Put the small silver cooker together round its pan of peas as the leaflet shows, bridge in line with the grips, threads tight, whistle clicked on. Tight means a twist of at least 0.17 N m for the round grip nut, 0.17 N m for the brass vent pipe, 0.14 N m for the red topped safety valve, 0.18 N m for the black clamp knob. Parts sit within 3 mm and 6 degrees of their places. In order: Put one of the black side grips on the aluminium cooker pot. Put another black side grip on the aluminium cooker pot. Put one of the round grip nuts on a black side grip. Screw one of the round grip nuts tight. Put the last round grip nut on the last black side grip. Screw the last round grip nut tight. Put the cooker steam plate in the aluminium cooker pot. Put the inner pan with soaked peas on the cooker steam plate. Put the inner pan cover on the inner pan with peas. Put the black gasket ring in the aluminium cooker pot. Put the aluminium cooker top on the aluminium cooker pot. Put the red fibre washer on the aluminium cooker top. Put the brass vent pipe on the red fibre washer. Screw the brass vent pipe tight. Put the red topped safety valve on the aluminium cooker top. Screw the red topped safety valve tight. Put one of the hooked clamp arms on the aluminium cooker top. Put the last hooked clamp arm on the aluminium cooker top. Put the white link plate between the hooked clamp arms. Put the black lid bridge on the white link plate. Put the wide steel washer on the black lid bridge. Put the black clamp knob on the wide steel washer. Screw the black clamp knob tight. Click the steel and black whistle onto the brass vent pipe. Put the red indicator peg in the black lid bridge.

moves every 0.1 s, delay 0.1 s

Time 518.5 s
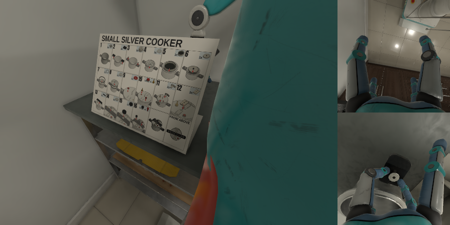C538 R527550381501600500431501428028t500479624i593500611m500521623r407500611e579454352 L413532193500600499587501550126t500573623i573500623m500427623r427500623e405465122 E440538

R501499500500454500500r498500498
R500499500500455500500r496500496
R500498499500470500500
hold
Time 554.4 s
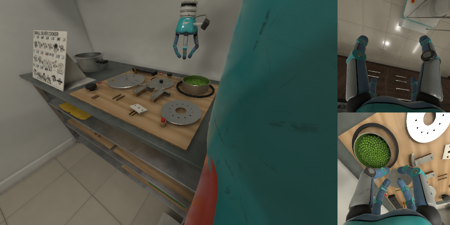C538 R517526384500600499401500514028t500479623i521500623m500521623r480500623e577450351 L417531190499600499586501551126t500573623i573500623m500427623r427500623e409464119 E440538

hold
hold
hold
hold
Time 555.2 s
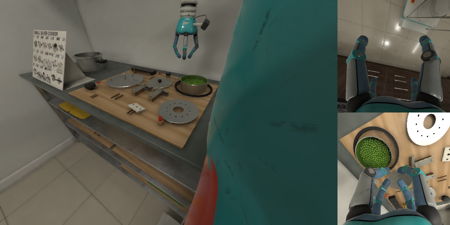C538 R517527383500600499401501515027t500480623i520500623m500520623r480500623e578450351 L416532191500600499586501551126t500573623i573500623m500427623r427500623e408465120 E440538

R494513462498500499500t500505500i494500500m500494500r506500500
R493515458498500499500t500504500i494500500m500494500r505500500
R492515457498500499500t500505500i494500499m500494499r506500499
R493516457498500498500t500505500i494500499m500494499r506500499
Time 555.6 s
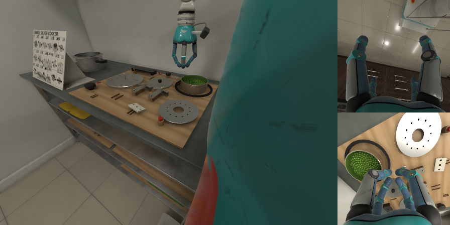C538 R515533368502600497401503515014t500486623i513500624m500513624r487500624e578451351 L416532191500600499586501551126t500573623i573500623m500427623r427500623e408465120 E440538

R494516459498500498500t500505500i494500500m500494500r505500500
R493516459498499499500t500505500i495500500m500495500r505500500
R493517461498499499500t500505500i494500500m500495500r505500500
R495525469498500499500t500506500i495500499m500494499r506500500
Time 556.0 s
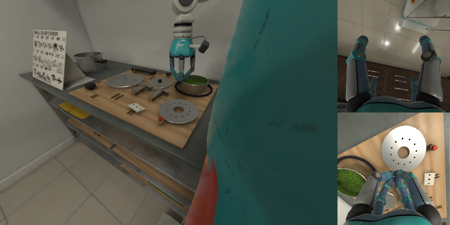C538 R512541350505600494401506514004t500491624i508500624m500508624r492500624e577460354 L416532191500600499586501551126t500573623i573500623m500427623r427500623e408465120 E440538

R498533480t500505497i492500496m500492496r507500496
R500531490t500513492i480500487m500480488r519500488
R501524497t500521485i470500477m500469477r530500477
R501512500t500526480i464500468m500464468r535500469
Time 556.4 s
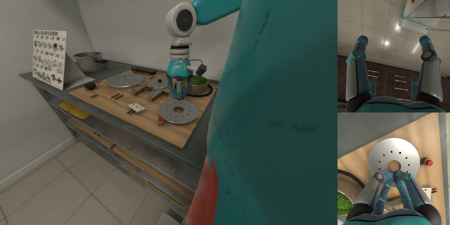C538 R511554340506600492401507514000t500493624i506500624m500507624r494500624e575475356 L416532191500600499586501551126t500573623i573500623m500427623r427500623e408465120 E440538

Rt500525481
Ri465500469m500465469r534500470
hold
hold
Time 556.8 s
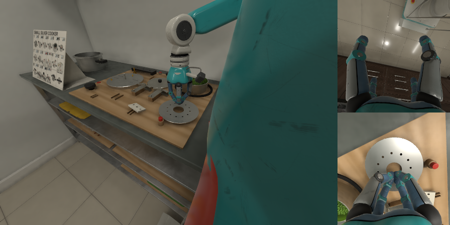C538 R511557340506600492401507514000t500495623i505500624m500505624r495500623e575478355 L416532191500600499586501551126t500573623i573500623m500427623r427500623e408465120 E440538

Rt500520488i470500477m500469477r529500478
Rt500526485i479500488m500478487r521500488
Rt500528487i492500498m500496500r503500501
Rt500529486i504500503m500507505r494500504
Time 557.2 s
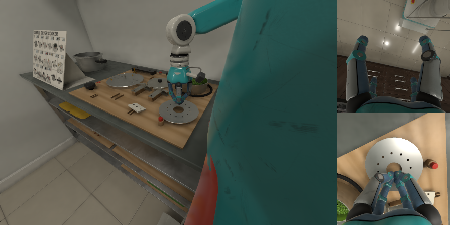C538 R511557340506600492401507514000t500495624i506500625m500506625r494500624e575477355 L416532191500600499586501551126t500573623i573500623m500427623r427500623e408465120 E440538

Rt500527486i510500504m500508504r491500505
Rt500521488r493500503
Ri507500503m500501500r494500502
Rt500505496i503500501
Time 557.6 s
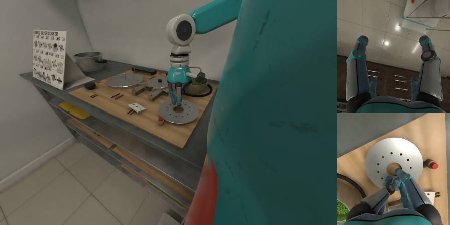C538 R511557340506600492401507514000t500514618i514500629m500520631r485500630e575477355 L416532191500600499586501551126t500573623i573500623m500427623r427500623e408465120 E440538

Ri502500501
Rt500504497m500498500
Rt500506496
hold
Rm500495499
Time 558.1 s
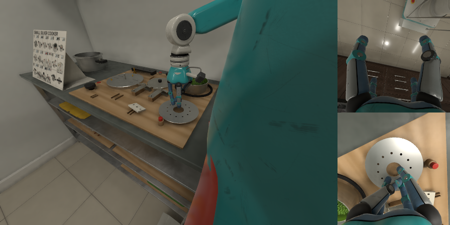C538 R511557340506600492401507514000t500516616i518500631m500523632r482500630e575477355 L416532191500600499586501551126t500573623i573500623m500427623r427500623e408465120 E440538

Rt500506495m500495499
hold
Rt500505496
hold
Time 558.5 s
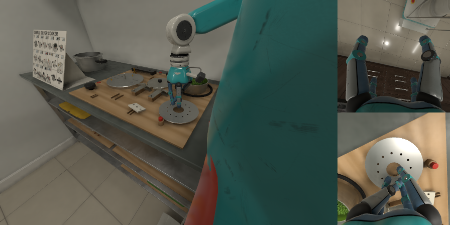C538 R511557340506600492401507514000t500518615i518500631m500524632r482500630e575477355 L416532191500600499586501551126t500573623i573500623m500427623r427500623e408465120 E440538

hold
hold
hold
hold
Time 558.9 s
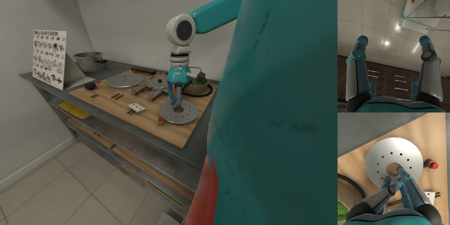C538 R511557340506600492401507514000t500518615i518500631m500524632r482500630e575477355 L416532191500600499586501551126t500573623i573500623m500427623r427500623e408465120 E440538

hold
hold
hold
hold
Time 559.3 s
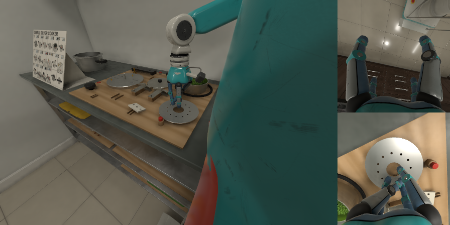C538 R511557340506600492401507514000t500518615i518500631m500524632r482500630e575477355 L416532191500600499586501551126t500573623i573500623m500427623r427500623e408465120 E440538

hold
hold
hold
hold
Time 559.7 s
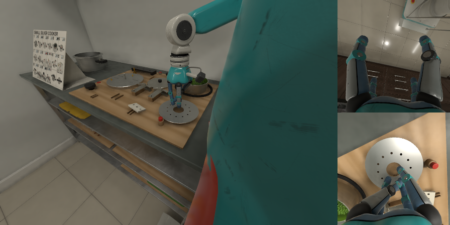C538 R511557340506600492401507514000t500518615i518500631m500524632r482500630e575477355 L416532191500600499586501551126t500573623i573500623m500427623r427500623e408465120 E440538

hold
hold
hold
hold
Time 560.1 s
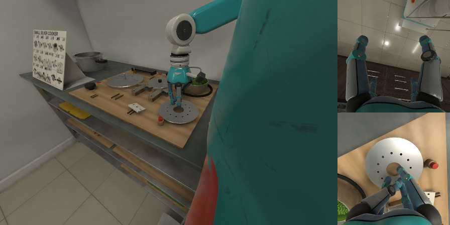C538 R511557340506600492401507514000t500518615i518500631m500524632r482500630e575477355 L416532191500600499586501551126t500573623i573500623m500427623r427500623e408465120 E440538

hold
hold
hold
hold
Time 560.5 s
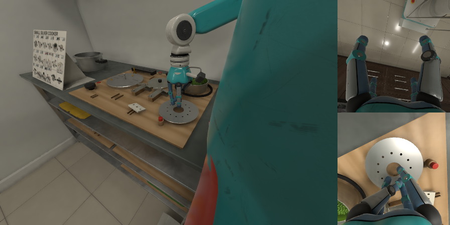C538 R511557340506600492401507514000t500518615i518500631m500524632r482500630e575477355 L416532191500600499586501551126t500573623i573500623m500427623r427500623e408465120 E440538

hold
hold
hold
hold
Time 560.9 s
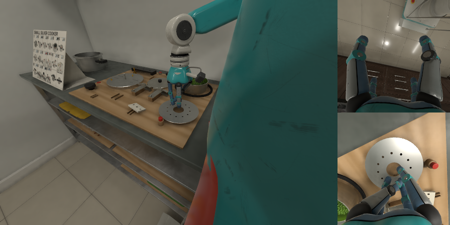C538 R511557340506600492401507514000t500518615i518500631m500524632r482500630e575477355 L416532191500600499586501551126t500573623i573500623m500427623r427500623e408465120 E440538

hold
hold
hold
hold
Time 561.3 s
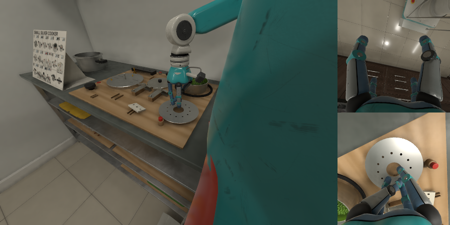C538 R511557340506600492401507514000t500518615i518500631m500524632r482500630e575477355 L416532191500600499586501551126t500573623i573500623m500427623r427500623e408465120 E440538

hold
hold
hold
hold
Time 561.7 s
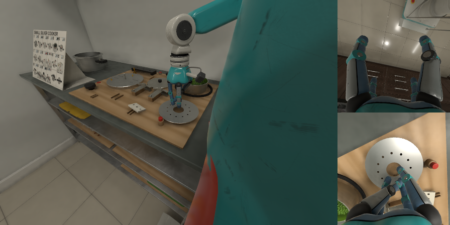C538 R511557340506600492401507514000t500518615i518500631m500524632r482500630e575477355 L416532191500600499586501551126t500573623i573500623m500427623r427500623e408465120 E440538

hold
hold
hold
hold
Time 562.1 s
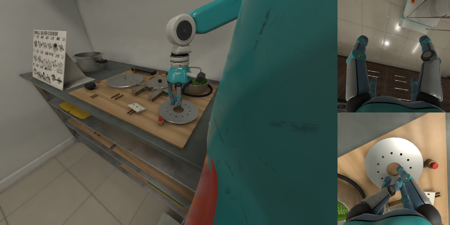C538 R511557340506600492401507514000t500518615i518500631m500524632r482500630e575477355 L416532191500600499586501551126t500573623i573500623m500427623r427500623e408465120 E440538

hold
hold
hold
hold
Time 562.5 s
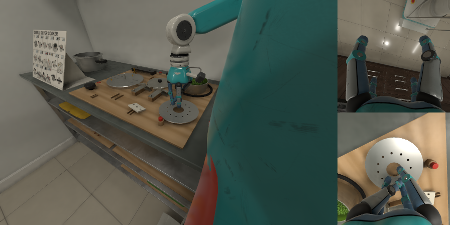C538 R511557340506600492401507514000t500518615i518500631m500524632r482500630e575477355 L416532191500600499586501551126t500573623i573500623m500427623r427500623e408465120 E440538

hold
hold
hold
hold
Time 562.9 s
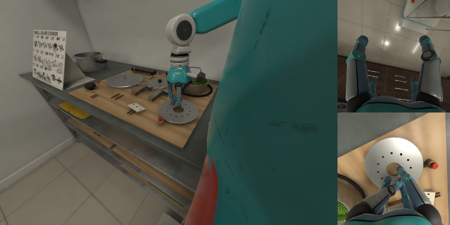C538 R511557340506600492401507514000t500518615i518500631m500524632r482500630e575477355 L416532191500600499586501551126t500573623i573500623m500427623r427500623e408465120 E440538

hold
hold
Rt500491505i506500500m500506500r496500500
Rm500501500
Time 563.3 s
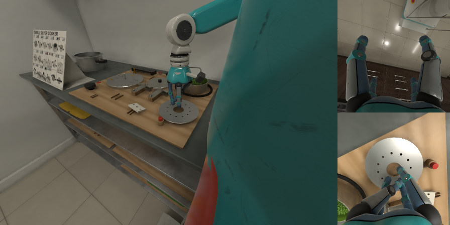C538 R511557340506600492401507514000t500518615i518500631m500524632r482500630e575477355 L416532191500600499586501551126t500573623i573500623m500427623r427500623e408465120 E440538

Rt500490505i505500500m500499499r497500500
Rt500489505i498500499m500496499r501500499
Rt500489505i495500498m500496499r503500498
Rt500489504m500496498r503500498
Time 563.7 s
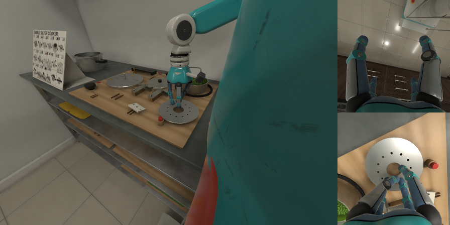C538 R511557340506600492401507514003t500507621i523500631m500523631r480500630e575477355 L416532191500600499586501551126t500573623i573500623m500427623r427500623e408465120 E440538

Rt500489504i496500498m500496498r504500498
Rt500489503i496500498m500496498r505500498
Rt500490502i496500498m500495498r505500497
Ri495500498m500495498r505500497
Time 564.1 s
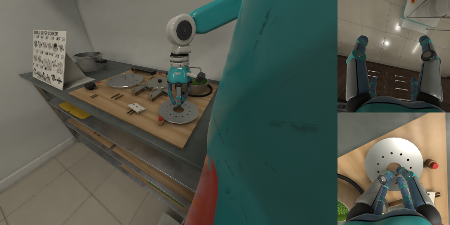C538 R511557340506600492401507514012t500493626i516500628m500518629r485500628e575477355 L416532191500600499586501551126t500573623i573500623m500427623r427500623e408465120 E440538

Rt500499499i496500497m500495497r504500497
Rt500504498i496500497m500496498r503500498
R500499499t500506496i497500497m500496497
R500501499i498500498m500496497
